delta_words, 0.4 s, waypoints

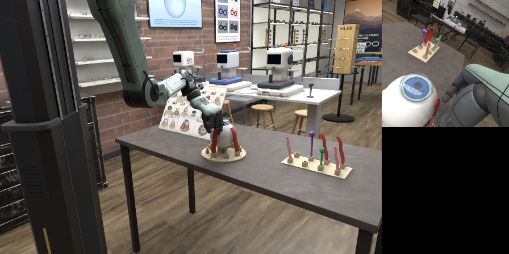R 86 376 1175, 11 99 9, 72 -2 -69, 16, tips 20 30 149, 20 79 150, 8 53 77, -14 51 69. Base. Camera 1314, -1 29 96, 100 4 0

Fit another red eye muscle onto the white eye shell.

R left 2 up 50 near 7 ccw 6t500501500i500502500m500500509r500498509
